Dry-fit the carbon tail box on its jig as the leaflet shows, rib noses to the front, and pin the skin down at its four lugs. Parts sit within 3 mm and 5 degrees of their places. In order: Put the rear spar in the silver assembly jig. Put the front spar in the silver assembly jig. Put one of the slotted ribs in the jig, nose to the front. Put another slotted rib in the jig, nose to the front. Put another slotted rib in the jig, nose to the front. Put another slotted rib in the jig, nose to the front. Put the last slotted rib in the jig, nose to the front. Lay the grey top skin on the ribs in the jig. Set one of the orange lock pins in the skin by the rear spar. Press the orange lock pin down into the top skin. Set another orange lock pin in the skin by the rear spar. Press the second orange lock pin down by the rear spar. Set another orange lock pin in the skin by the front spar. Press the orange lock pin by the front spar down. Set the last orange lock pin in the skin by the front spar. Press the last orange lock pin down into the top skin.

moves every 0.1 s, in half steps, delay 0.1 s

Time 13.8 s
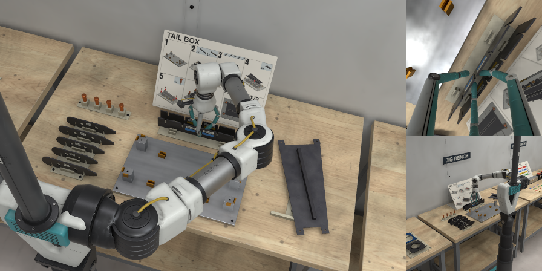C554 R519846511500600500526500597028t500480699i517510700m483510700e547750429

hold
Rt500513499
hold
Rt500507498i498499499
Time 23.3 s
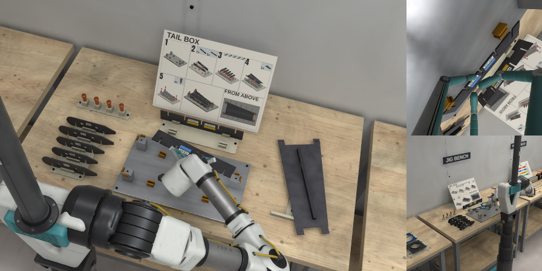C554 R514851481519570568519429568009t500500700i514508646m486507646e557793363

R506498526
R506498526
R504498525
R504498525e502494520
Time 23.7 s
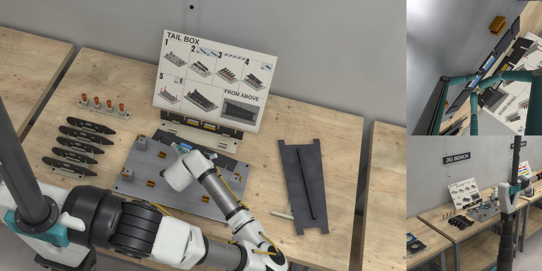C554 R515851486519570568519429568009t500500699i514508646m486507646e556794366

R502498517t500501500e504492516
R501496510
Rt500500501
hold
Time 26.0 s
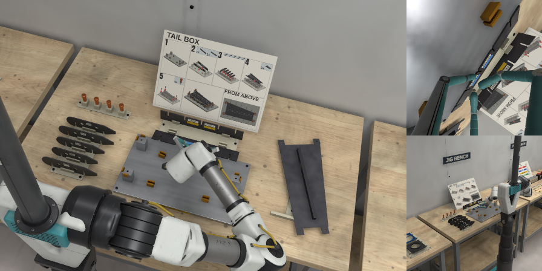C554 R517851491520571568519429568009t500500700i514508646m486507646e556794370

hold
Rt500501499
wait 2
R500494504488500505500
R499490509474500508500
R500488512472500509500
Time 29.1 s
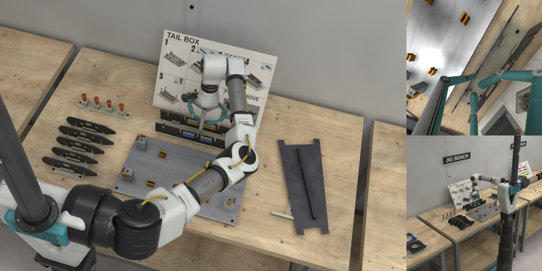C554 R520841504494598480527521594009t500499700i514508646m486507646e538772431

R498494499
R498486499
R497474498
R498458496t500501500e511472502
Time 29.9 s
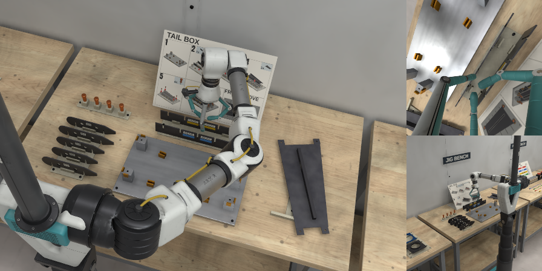C554 R520832504494598480527521594009t500500700i514508646m486507646e542763431

R497470498
hold
hold
R497496498
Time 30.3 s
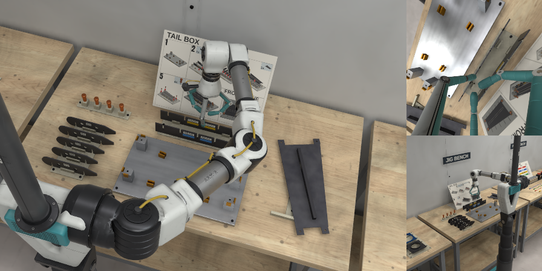C554 R520827504494598480527521594009t500500699i514508646m486507646e542760431

hold
hold
Rt500488504i504503512m496503512
Rt500459509i522513538m478513538
Rt500433505i549528549m451529549
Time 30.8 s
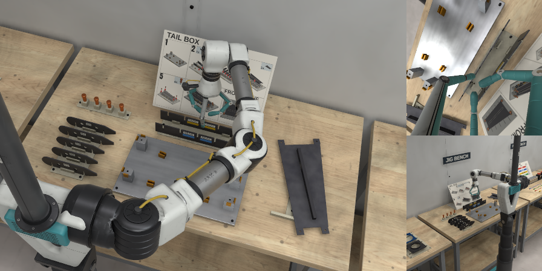C554 R520827504494598480527521594033t500482705i521513665m478512665e542760431

Rt500427496i558533535m443533535
Rt500448491i537521513m464521513
Ri520511501m481511501
hold
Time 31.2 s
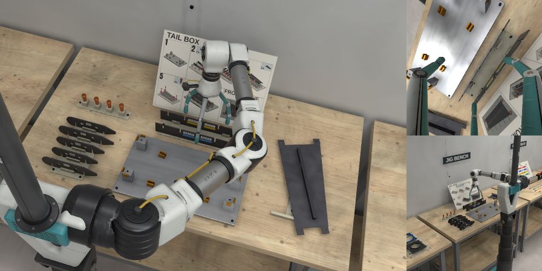C554 R520827504494598480527521594175t500404699i582547699m419547700e542760431

hold
R494494499500508500500t500503500i497499500m502499500
R489490498501516498500t500509500i491495500m508496500
R490490497503534499500t500513500i489494500m510494500
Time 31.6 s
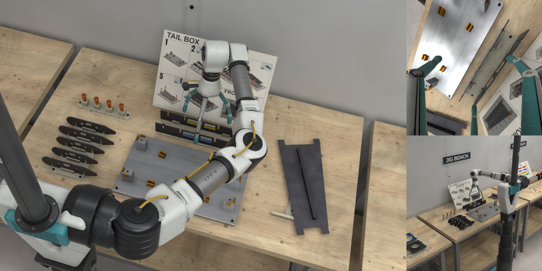C554 R520827504493598480532521592165t500411699i576544700m423545700e542760431

R493492496504552498500t500512500i490494500m510494500
R496494495504568498500t500512500i489494500m510494500
R498496496504576498500t500512500i490494500m510494500
R496496495504580498500t500512500i490494500m510494500
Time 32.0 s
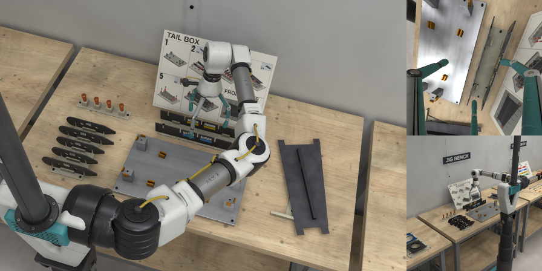C554 R519826504489598485558519579136t500426699i564537699m435538700e545761428

R496498495505582496500t500512500i489494500m510494500
R494496494505584496500t500512500i489494500m510494500
R493496496503584495500t500512500i489494500m510494500
R494496494503584495500t500512500i489494500m510494500
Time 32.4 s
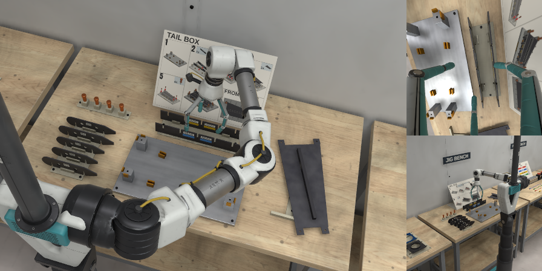C554 R519826504486599493588516545105t500442699i550529699m448530700e549763423

R493496496503584495500t500512500i490494500m510494500
R493496496500584496500t500512500i490494500m510494500
R490498497500584496500t500512500i490494500m510494500
R490498497500584496500t500512500i490494500m511494500
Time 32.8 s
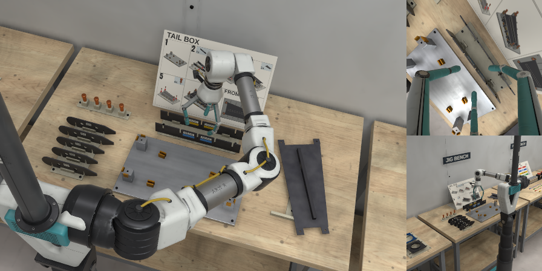C554 R518826504487599499599513502074t500458699i537522699m461522700e551765420

R490498497499584495500t500512500i490494500m511494500
R490496497499586495500t500512500i490494500m511494500
R490498497499586495500t500512500i490494500m511494500
R490498497499584495500t500505500i490494500m511494500
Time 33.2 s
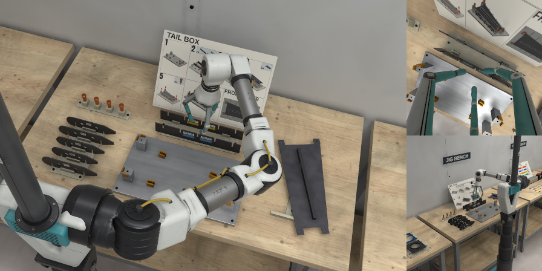C554 R517826505491600504590510457042t500475699i524514699m475514700e552765418

R490500497496584495500t500505500i496498500m505497500
R491500499496584495500t500501500e491516504
R491500499496584495500t500508498i493496497m508496497e489514507
R491502499496584495500t500501500i498499500m502499500
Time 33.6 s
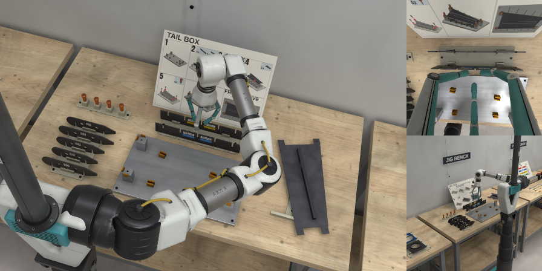C554 R516827505495600505561507421029t500480699i518511699m482510699e551767419

R492500498495584497500t500504499i495497499m506497498
R492502498495584497500t500497501i502501501m497501501
R493502500494584499500
R493504500494584499500i502501501
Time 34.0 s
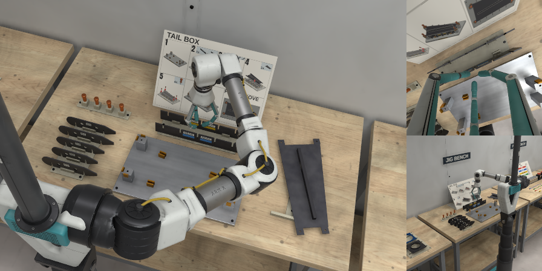C554 R516827505499600503519503402026t500480699i517510699m483509699e549768420

R493506500494582499500
R491522499496570500500
R489538498497554501500
R489552498498534499500
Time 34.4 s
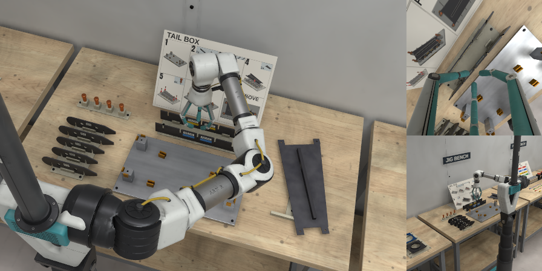C554 R515830505499600501480501402028t500480699i517510699m482510699e547771422

R494554499
R496540500
hold
R497506498
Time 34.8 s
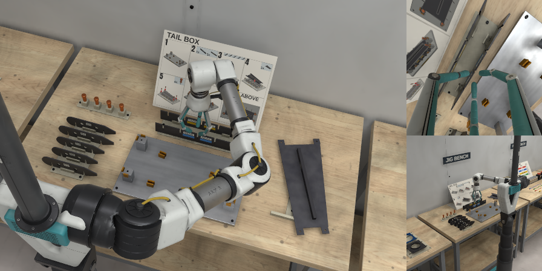C554 R514838505500600500472500404028t500480699i517510699m482510699e546774422

hold
hold
hold
R497512498
R498528499500498500500
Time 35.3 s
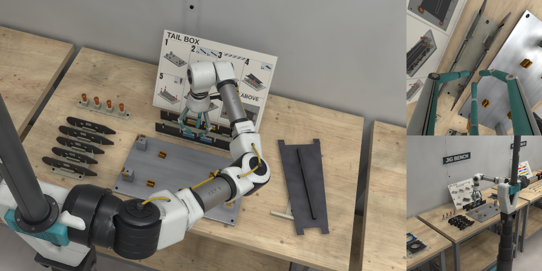C554 R514838505500600500472500404028t500480699i517510699m482510699e546774421

R499540502
R500540504
R498530503
R497516501
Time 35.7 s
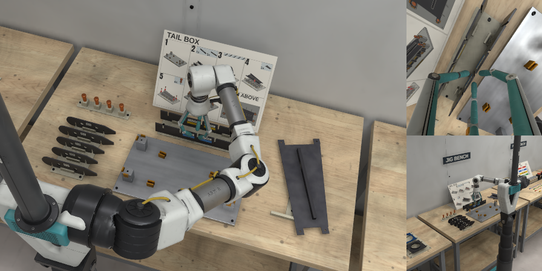C554 R515844505500600500473500404028t500480699i517510699m482510699e545776421

hold
hold
hold
hold
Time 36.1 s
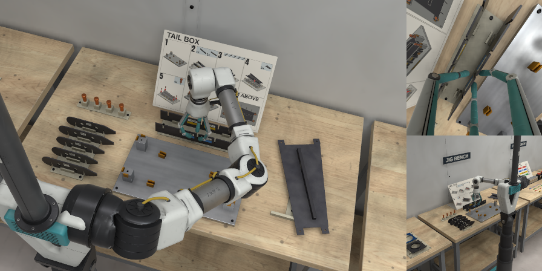C554 R515846505500600500473500404028t500480699i517510699m482510699e545777421

Rt500513500i494497500m506497500
hold
Rt500513499i495497500
hold
Rt500506499
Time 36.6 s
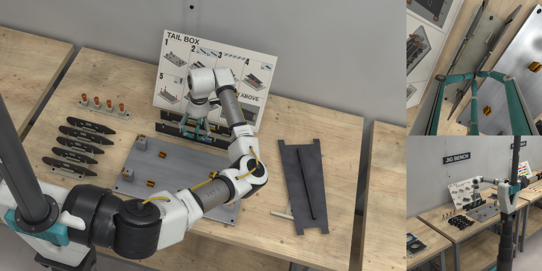C554 R515846505500600500473500404011t500493699i512508700m488508699e545777421

Rt500508498i498497500m502497500
Rt500509497m503496500
Rt500510496i497494499m504494500
Rt500510496i497492498m505493499
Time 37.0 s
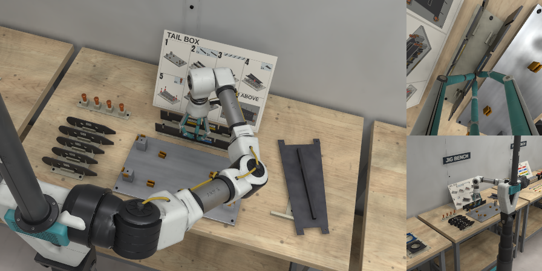C554 R515846505500600500473500404010t500495699i512508700m488508700e545776421

Ri497491497m505491498
hold
hold
R498486499
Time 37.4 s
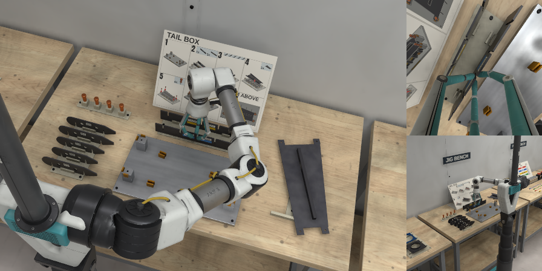C554 R515846505500600500473500404009t500495699i512507700m489507701e545777421

R498470499
R498444499
R496420495
R491400479500502500500
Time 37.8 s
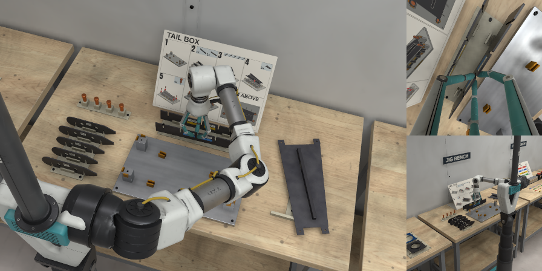C554 R515841505500600500473500404009t500495699i512507700m489507701e546774422

R486394457497504501500
R476414422496510500500
R468444391495516501500e547476451
R464476375492520502500e550486437
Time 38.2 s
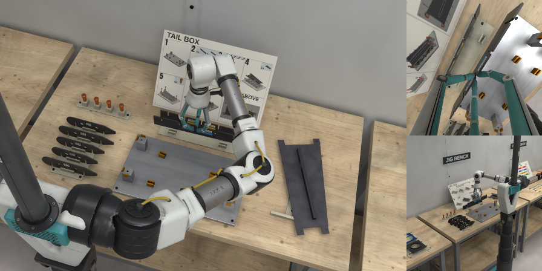C554 R512826498500600500470500405009t500495699i512507700m489507701e551769418

R463496377492520502500e549482436
R469516401494516503500e535492447
R478530434e523500460
R487526462
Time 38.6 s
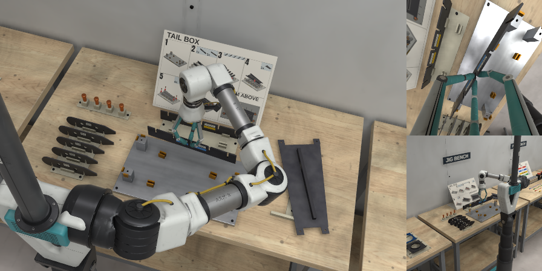C554 R507826480499600497461497408009t500495699i512507700m489507701e557768409

hold
R495504493497500501500
hold
hold
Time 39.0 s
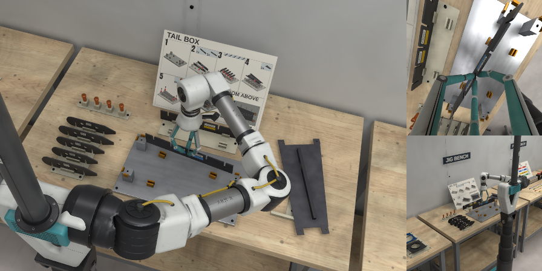C554 R506829477498600496460495409009t500495699i512507700m489507701e557768408

hold
R498498499500502504500
R500498500499504506500
R500504500499504506500
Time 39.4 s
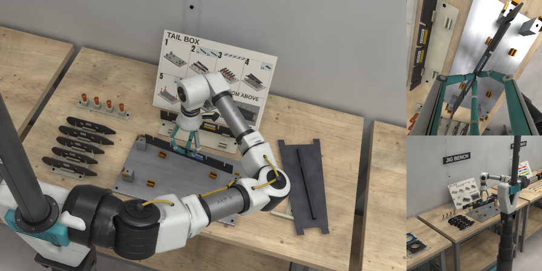C554 R506829477497600495459494409009t500495699i512507700m489507701e558768407

R498508499
R497512498
R497514498
R497518498
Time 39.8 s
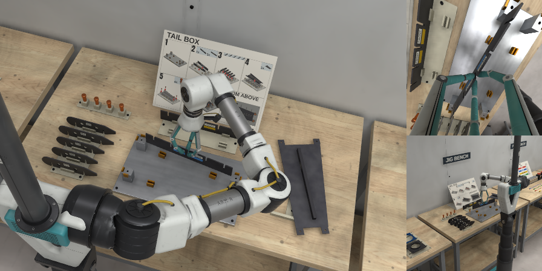C554 R506831477494600495458493409009t500495699i512507700m489507701e558769407

R497522498
R497528498
R498532499
R498534499
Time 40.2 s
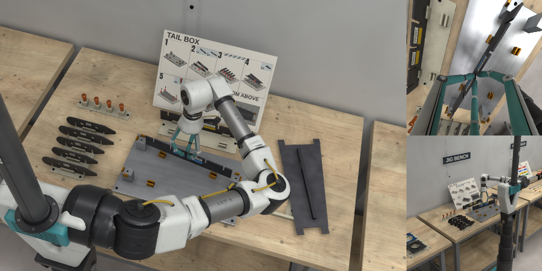C554 R506835477494600495458493409009t500495699i512507700m489507701e557771406

R497534498
R497532498
R497528498
R498522499
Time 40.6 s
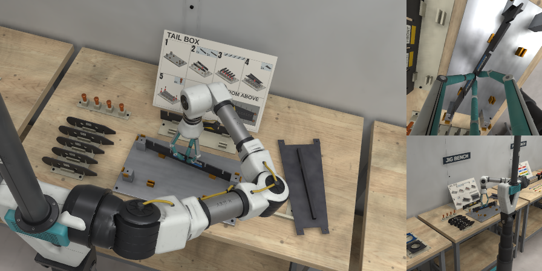C554 R506841477494600495458493409009t500495699i512507700m489507701e557773406

R498516499
R497510498
hold
R497500498
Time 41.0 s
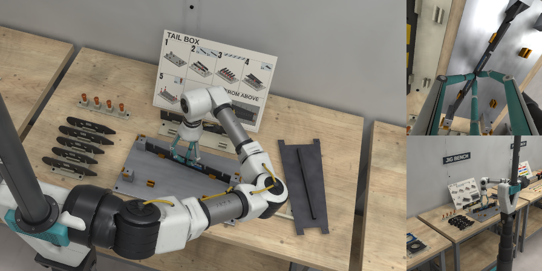C554 R506844477494600495458493409009t500495699i512507700m489507701e557774405

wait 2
Rt500501500i499500500m500500499
Rt500499500i500500501m500500501
R497500498i501500500m499500500
R496496495t500499500i502500500m499500500
R496480495t500498500m498501500
R497460501t500498500i503501500m497501500
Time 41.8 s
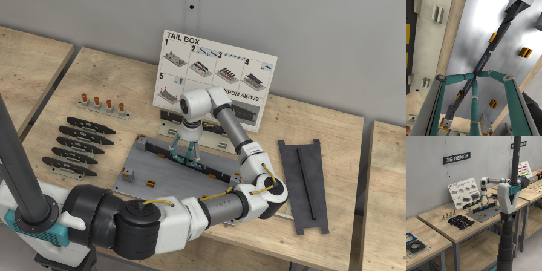C554 R506843477494600495458493409013t500492700i513508700m488509701e557774405

R507440525501498498500t500488500i507504500m493503500
R516432553501496498500t500488500m495502499
R529444590504492498500i503502500m497501499
R537464616505488496500i499499500
